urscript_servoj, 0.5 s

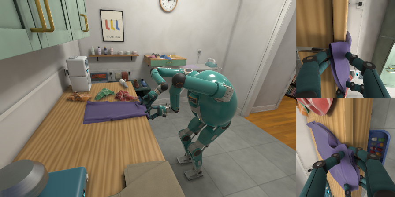R joints 111 52 -81 122 38 -88 -81, 577 -61 890, 77 0 -64, -64 0 -77, 8, tips 0 -11 145, 12 14 147, -12 15 147. L joints 138 21 -140 121 -161 105 161, 571 61 884, 100 0 -3, 3 0 100, 22, tips 0 7 147, 12 -31 147, -12 -31 147. Torso joints 371. Base. Camera 798 896 1433, -24 -86 -44, -97 25 3
servoj([1.9444, 0.9107, -1.4173, 2.1244, 0.6691, -1.5348, -1.4178]) # right
rq_move(240) # right
set_thumb([0.000, -0.011, 0.145]) # right
set_index([0.012, 0.014, 0.147]) # right
set_middle([-0.012, 0.015, 0.147]) # right
servoj([2.4163, 0.3590, -2.4496, 2.1142, -2.8143, 1.8290, 2.8132]) # left
rq_move(211) # left
set_thumb([0.000, 0.007, 0.147]) # left
set_index([0.012, -0.031, 0.147]) # left
set_middle([-0.012, -0.031, 0.147]) # left
set_torso([0.371])
set_base([0.000, 0.000, 0.0000])

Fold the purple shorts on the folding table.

servoj([1.9436, 0.9099, -1.4178, 2.1202, 0.6691, -1.5317, -1.4197]) # right
rq_move(255) # right
set_thumb([0.000, -0.010, 0.145]) # right
set_index([0.012, 0.003, 0.147]) # right
set_middle([-0.012, 0.004, 0.146]) # right
servoj([2.4156, 0.3592, -2.4507, 2.1121, -2.8149, 1.8253, 2.8131]) # left
rq_move(255) # left
set_thumb([0.000, -0.022, 0.129]) # left
set_index([0.012, -0.005, 0.139]) # left
set_middle([-0.012, -0.006, 0.140]) # left
